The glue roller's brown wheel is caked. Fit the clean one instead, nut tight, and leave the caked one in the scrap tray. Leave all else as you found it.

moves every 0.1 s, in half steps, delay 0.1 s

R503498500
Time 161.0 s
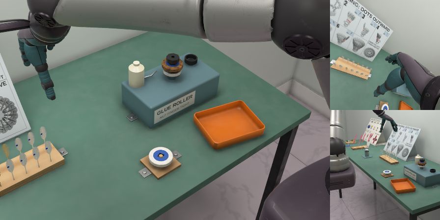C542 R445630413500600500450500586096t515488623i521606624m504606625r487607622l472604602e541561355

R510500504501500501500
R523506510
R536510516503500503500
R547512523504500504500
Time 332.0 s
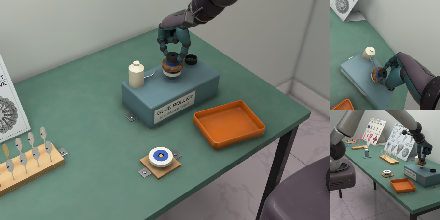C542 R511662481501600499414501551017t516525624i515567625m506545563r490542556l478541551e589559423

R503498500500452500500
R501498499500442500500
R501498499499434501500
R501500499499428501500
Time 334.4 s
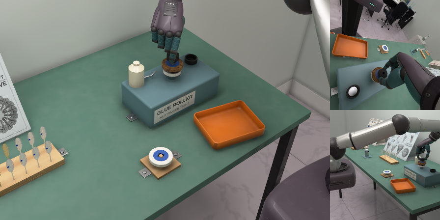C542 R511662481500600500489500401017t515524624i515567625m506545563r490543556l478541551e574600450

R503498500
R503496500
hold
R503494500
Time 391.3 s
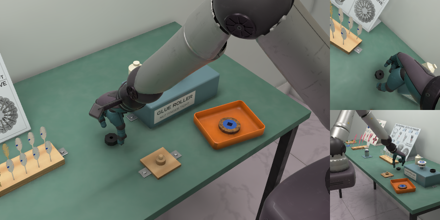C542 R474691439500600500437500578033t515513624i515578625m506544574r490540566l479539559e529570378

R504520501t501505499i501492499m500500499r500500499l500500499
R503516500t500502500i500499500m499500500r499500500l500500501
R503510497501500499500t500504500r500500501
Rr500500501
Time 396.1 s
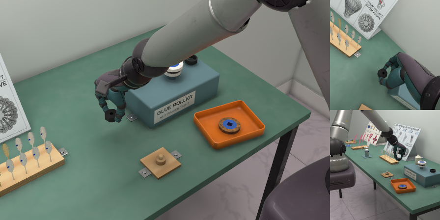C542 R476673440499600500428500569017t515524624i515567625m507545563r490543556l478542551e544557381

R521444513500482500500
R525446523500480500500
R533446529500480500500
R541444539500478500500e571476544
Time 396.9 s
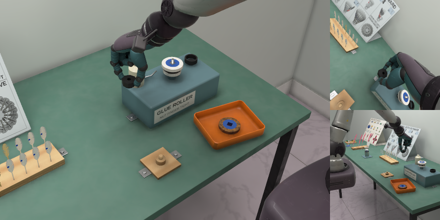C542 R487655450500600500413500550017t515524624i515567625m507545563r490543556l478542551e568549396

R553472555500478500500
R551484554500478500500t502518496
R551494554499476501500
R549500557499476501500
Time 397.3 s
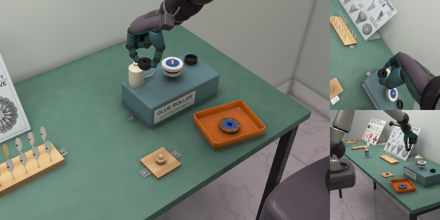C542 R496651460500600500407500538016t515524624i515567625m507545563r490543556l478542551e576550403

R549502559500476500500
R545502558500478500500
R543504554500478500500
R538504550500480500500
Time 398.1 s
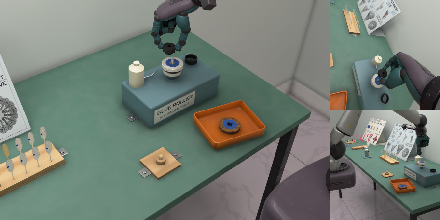C542 R509653478500600500401500514016t515525624i515567625m507545563r490543556l478542551e583557418

R512530516501492501500
R508522509
R504510504
hold
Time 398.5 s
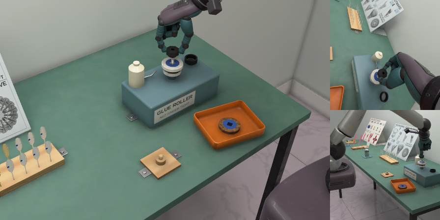C542 R511658481499600500400499510016t515525624i515567625m507545563r490543556l478542551e584559422

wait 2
R503500500
R503502503
R503506503
R503506503
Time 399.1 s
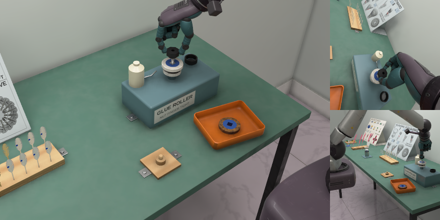C542 R511658481499600500400499510016t515525624i515567625m507545563r490543556l478542551e584560423

R501506501499500499500
R501504501
hold
hold
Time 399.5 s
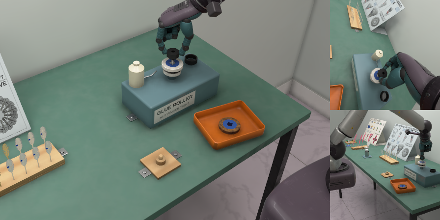C542 R511659481500600499400500509016t515525624i515567625m507545563r490543556l478542551e583560424

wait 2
R503500500
R503502500
hold
R503502500
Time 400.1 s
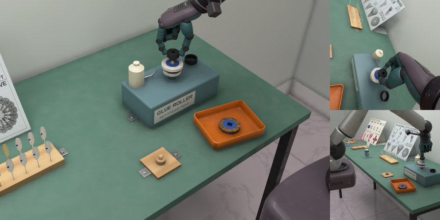C542 R511660482500600499400500510016t515525624i515567625m507545563r490543556l478542551e583561424

hold
R500502500
R500502500
R501502499
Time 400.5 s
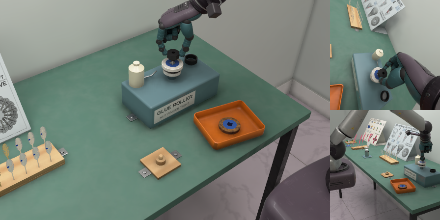C542 R511661482500600499400500510016t515525624i515567625m507545563r490543556l478542551e583561424

hold
R503502497
R501502499
hold
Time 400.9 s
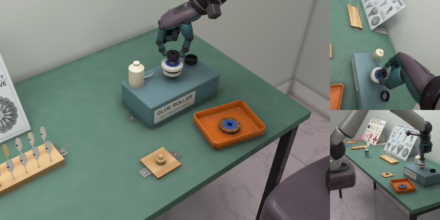C542 R511661482500600499400500510016t515525624i515567625m507545563r490543556l478542551e583561424

R501502499
R503502500
R503504500
hold
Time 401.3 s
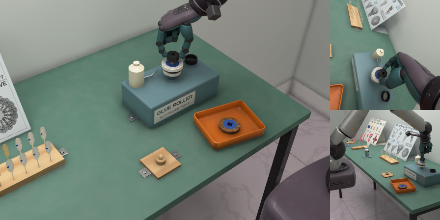C542 R511662482500600499400500509016t515525624i515567625m507545563r490543556l478542551e583561425

R501502499
R503502500
hold
R503502500
R503504500
hold
R503498500
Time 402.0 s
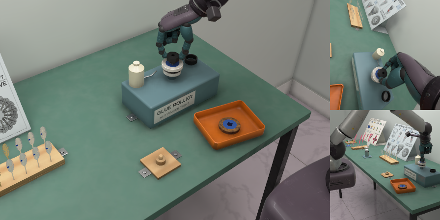C542 R511662482500600499400500509016t516525624i515567625m507545563r490543556l478542551e583562425

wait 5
Rt501507498i501493498m500500501r500500501l500500501
Rt500496500i500504500m500500502r500499502
Rt498495500i502504500m500500503l500499502
Rt492497500i508502500m500500503r500499502l501499502
Rt485502500i514497500r500500502l501499502
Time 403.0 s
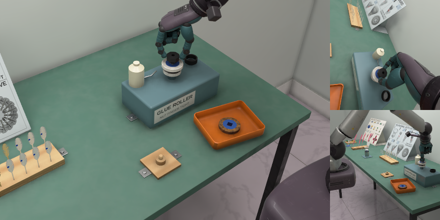C542 R511662482500600499400500510021t515521624i517571625m507545565r490542558l478541552e584562425

Rt483507500i516493500m500500502r500500502
Rt488509500i510492500l500500501
Rt498511500i502490499m500500502r500500501l500500501
Rt507513499i494488497r500500501
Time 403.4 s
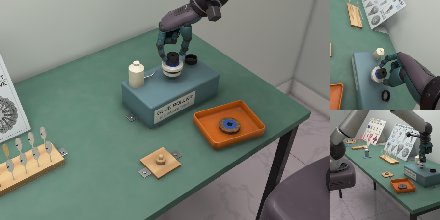C542 R511662482500600499400500510012t497528625i534564625m507545568r490542560l478541554e584562425

Rt511514499i491485496r500500501
Rt512508500i492488497
Rt512507500i493489497r500500501l500500501
Rt513507499i492489496
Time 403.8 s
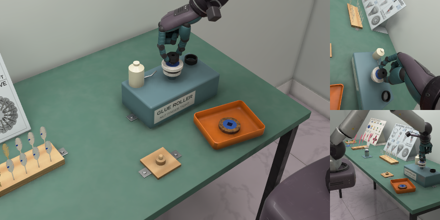C542 R511662482500600499400500509007t500532625i531562626m507545569r490542561l478541555e583561425

Rt513509498i492489495m500500501
Rt513510497i491489495
Rt514511496i492488495
Rt513512496i492487495
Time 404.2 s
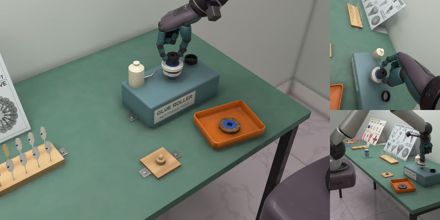C542 R511662482500600499400500509013t507528625i524566626m507545570r490542561l478541555e584562425

R501498499t512514496i494486496
hold
Rt504499500i498500500
Rt501496500i499503500
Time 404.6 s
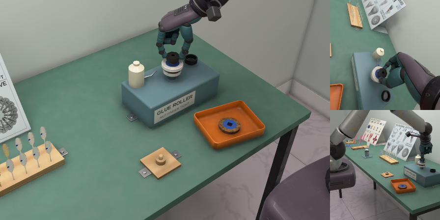C542 R511662482500600499400500510016t517525625i515568626m507545570r490542561l478541555e584562425

Rt500495500i499504500
Rt495497499i504503499
Rt487501500i512499500
Rt482506500i517494500
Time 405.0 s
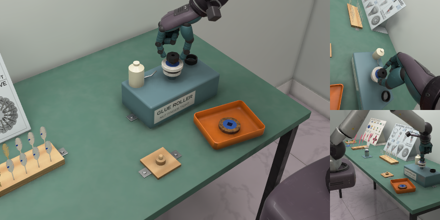C542 R511662482500600499400500509023t514521625i517571625m507545570r490542561l478541555e583562425

Rt484509500i515492500
Rt493510499i507491499
Rt504512499i498489498
Rt510514499i492486497
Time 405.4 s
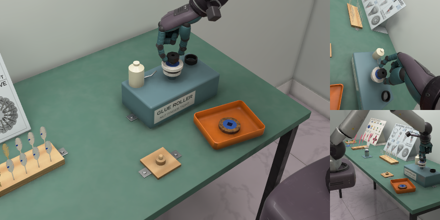C542 R511662482500600499400500510009t497530625i533563625m507545570r490542561l478541555e583562425

Rt512508500
Rt512508500
Rt513508499i493489496
Rt513509498i492489495
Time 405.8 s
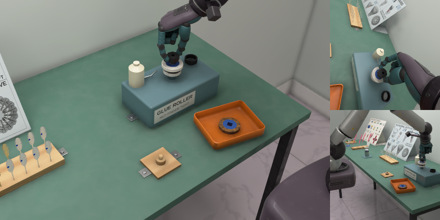C542 R511662482500600499400500509007t501531625i531562626m507545570r490542561l478541555e583562425

Rt513509497i490489495
Rt514510497i491489495
Rt514512496i492488495
Rt513514496i494487495
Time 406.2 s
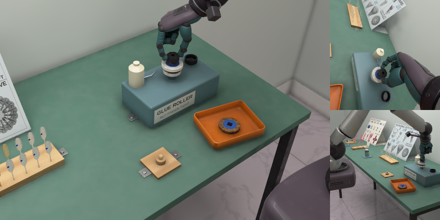C542 R511662482500600499400500509014t508526625i523566626m507545570r490542561l478541555e583562425

Rt511515496i495486496
Rt505500500i496500500
Rt503497500i498502500
Rt501495500i499504500
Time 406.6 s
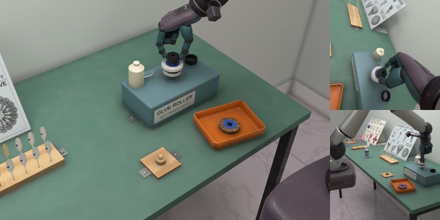C542 R511662482500600499400500510018t516524625i515569625m507545570r490542561l478541555e584562425

Rt498497500i501503500
Rt490499500i509501500
Rt483504500i515496500
Rt482508500i517492500
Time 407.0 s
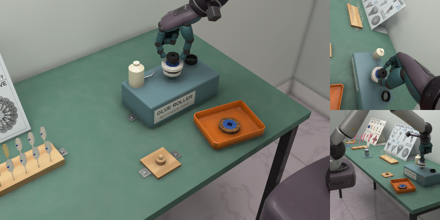C542 R511662482500600499400500509022t511521625i520571626m507545570r490542561l478541555e583562425

Rt489510499i510491499
Rt500512499i501489498
Rt509514499i494487497
Rt511513499i492486496
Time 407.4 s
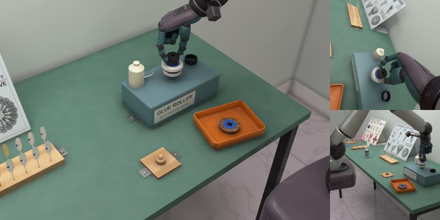C542 R511662482500600499400500510006t498532624i533562625m507545570r490542561l478541555e583562425

Rt512508500i493489497
Rt512507499i492489496
Rt513507499i491489496
Rt513509498i491489496
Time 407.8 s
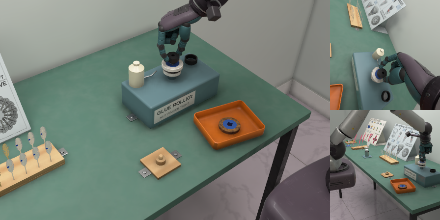C542 R511662482500600499400500509008t501531625i530562625m507545570r490542561l478541555e583562425

Rt514510497i491489495
Rt514512496i492488495
Rt513513496i493487495
Rt511515496i495486496
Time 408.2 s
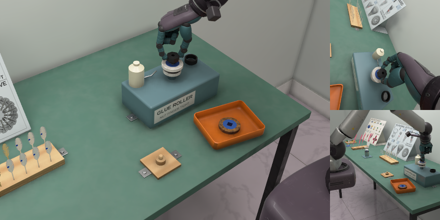C542 R511662482500600499400500509015t510526625i521567626m507545570r490542561l478541555e583562425

Rt509515496
Rt504499500i498501500
Rt502496500i499504500
Rt500495500
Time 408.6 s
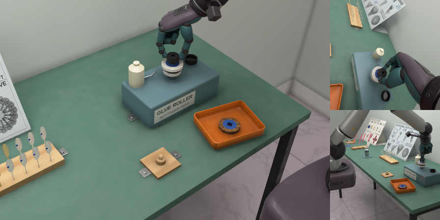C542 R511662482500600499400500510018t517524625i515569626m507545570r490542561l478541555e584562425

R501500499t494497500i506502500
Rt485502500i513498500
Rt481507500i517494500
Rt485510499i513492499
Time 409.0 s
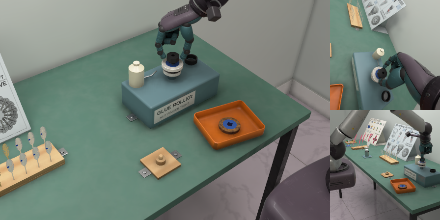C542 R511663482500600499400500509021t507522625i524570626m507545570r490542561l478541555e583562425

Rt495511499i505490499
Rt505513499i496488498
Rt511514499i492486497
Rt512508500i492488497
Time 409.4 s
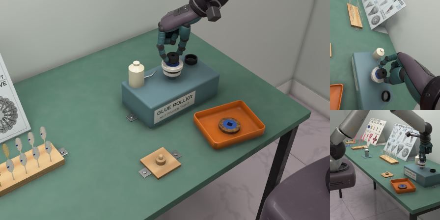C542 R511663482500600499400500510005t499533624i532561625m507545570r490542561l478541555e583562425

Ri493489496
Rt513507499i492489496
Rt513508498i492489495
Rt514509497i491489495
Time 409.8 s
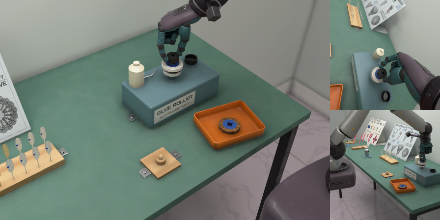C542 R511662482500600499400500509009t502530625i529564626m507545570r490542561l478541555e583562425

Rt514510497i491488495
Rt513512496i492487495
Rt512514496i494486496
Rt510515496
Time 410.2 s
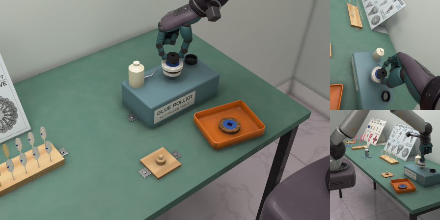C542 R511663482500600499400500509016t512525625i518567625m507545570r490542561l478541555e583562425

Rt504500500i498500500
Rt502497500i499503500
Rt501495500i499504500
Rt497497500i503503500
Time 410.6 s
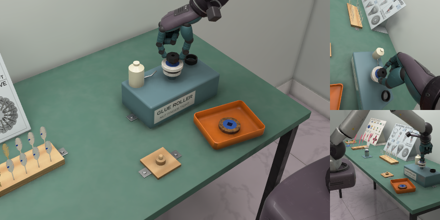C542 R511663482500600499400500510019t517523625i514570626m507545570r490542561l478541555e584562425

Rt489500500i511500500
Rt482505500i516495500
Rt482508499i516492499
Rt491510499i508491499
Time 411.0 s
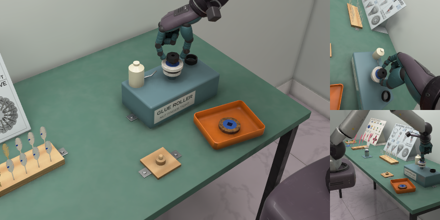C542 R511663482500600499400500510019t503523625i528569626m507545570r490542561l478541555e583562425

Rt502512499i500489498
Rt510514499i493486497
Rt511513499i492486496
Rt512508500i492489497
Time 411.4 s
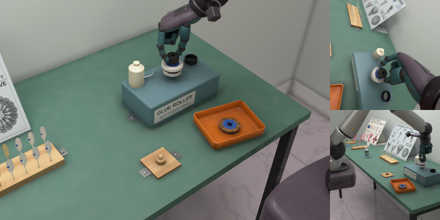C542 R511663482500600499400500510005t499533624i533561625m507545570r490542561l478541555e583562425

Ri492489496
Rt513507499i491489496
Rt513509497i491489495
Rt514510496i491489495
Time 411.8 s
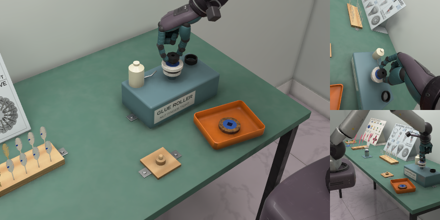C542 R511662482500600499400500509010t503529625i528564626m507545570r490542561l478541555e583562425

Rt514512496i492488495
Rt513513496i493487496
Rt511515496
hold
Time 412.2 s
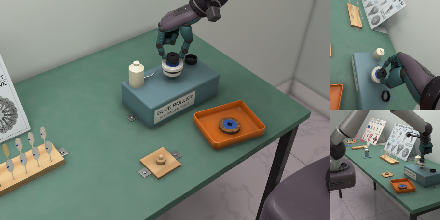C542 R511663482500600499400500510016t514525625i517567625m507545570r490542561l478541555e583562425

Rt502498500i498502500
Rt501495500i498504500
Rt499495500i500504500
Rt492498500i507501500
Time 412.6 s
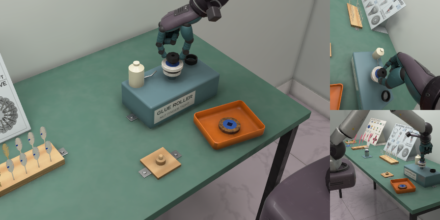C542 R511663482500600499400500509021t517522625i514570625m507545570r490542561l478541555e583562425

Rt485503500i515497500
Rt481508500i517493500
Rt487509500i512491500
Rt497511500i503490499
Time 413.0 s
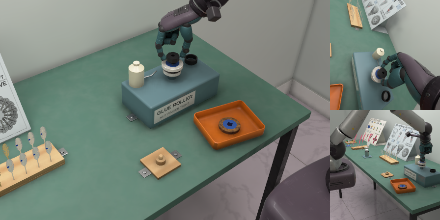C542 R511663482500600499400500509016t499525625i531567626m507545570r490542561l478541555e583562425

Rt508513499i495487497
Rt511514499i491486496
Rt512508499i492488496
Rt512507499i492489496
